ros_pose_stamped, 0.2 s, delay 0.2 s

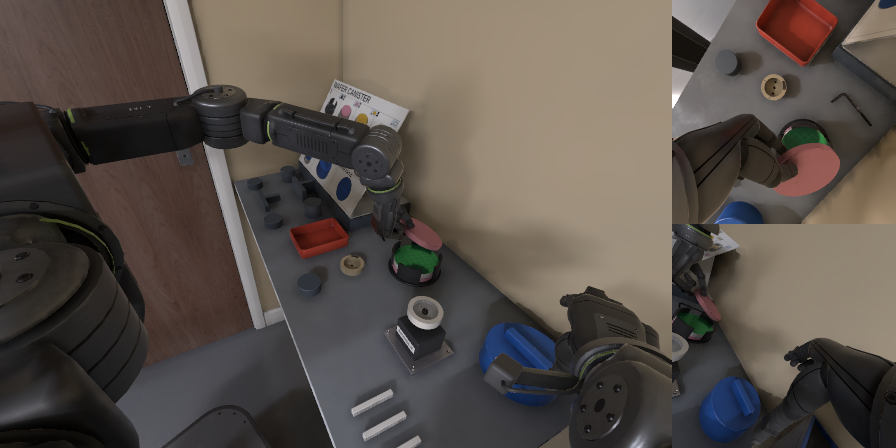R 453 -452 1040, 41 10 -91, 88 20 42, 81, tips 13 -10 103, 18 89 104, 3 90 105, -11 90 102, -24 88 86. L 583 -155 975, 71 -39 -59, 52 -29 80, 2, tips 13 -29 104, 13 -48 105, 5 -38 53, -9 -36 47, -18 -35 43. Base. Camera 131 -421 1352, 56 59 -58, 72 -69 -1
right_pose: {position: {x: 0.4528, y: -0.4521, z: 1.0404}, orientation: {x: 0.609, y: 0.763, z: 0.169, w: 0.133}}
right_gripper: {position: 0.0806}
right_thumb: {thumb_x: 0.0126, thumb_y: -0.0104, thumb_z: 0.1033}
right_index: {index_x: 0.0177, index_y: 0.0890, index_z: 0.1043}
right_middle: {middle_x: 0.0033, middle_y: 0.0895, middle_z: 0.1053}
right_ring: {ring_x: -0.0105, ring_y: 0.0900, ring_z: 0.1022}
right_little: {little_x: -0.0236, little_y: 0.0879, little_z: 0.0857}
left_pose: {position: {x: 0.5826, y: -0.1548, z: 0.9747}, orientation: {x: 0.768, y: 0.455, z: 0.230, w: 0.387}}
left_gripper: {position: 0.0016}
left_thumb: {thumb_x: 0.0126, thumb_y: -0.0291, thumb_z: 0.1043}
left_index: {index_x: 0.0134, index_y: -0.0485, index_z: 0.1048}
left_middle: {middle_x: 0.0055, middle_y: -0.0380, middle_z: 0.0527}
left_ring: {ring_x: -0.0088, ring_y: -0.0359, ring_z: 0.0467}
left_little: {little_x: -0.0183, little_y: -0.0349, little_z: 0.0431}
base: {forward: 0.0000, left: 0.0000, turn_left: 0.000}

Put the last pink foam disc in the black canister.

right_pose: {position: {x: 0.4529, y: -0.4516, z: 1.0406}, orientation: {x: 0.609, y: 0.763, z: 0.169, w: 0.134}}
right_thumb: {thumb_x: 0.0125, thumb_y: -0.0103, thumb_z: 0.1033}
right_index: {index_x: 0.0178, index_y: 0.0890, index_z: 0.1043}
right_ring: {ring_x: -0.0106, ring_y: 0.0899, ring_z: 0.1022}
right_little: {little_x: -0.0236, little_y: 0.0878, little_z: 0.0858}
left_pose: {position: {x: 0.5838, y: -0.1545, z: 0.9659}, orientation: {x: 0.767, y: 0.454, z: 0.231, w: 0.390}}
left_gripper: {position: 0.0001}
left_thumb: {thumb_x: 0.0146, thumb_y: -0.0381, thumb_z: 0.1013}
left_index: {index_x: 0.0145, index_y: -0.0414, index_z: 0.1023}
left_middle: {middle_x: 0.0055, middle_y: -0.0380, middle_z: 0.0526}
left_ring: {ring_x: -0.0090, ring_y: -0.0361, ring_z: 0.0464}
left_little: {little_x: -0.0177, little_y: -0.0341, little_z: 0.0438}
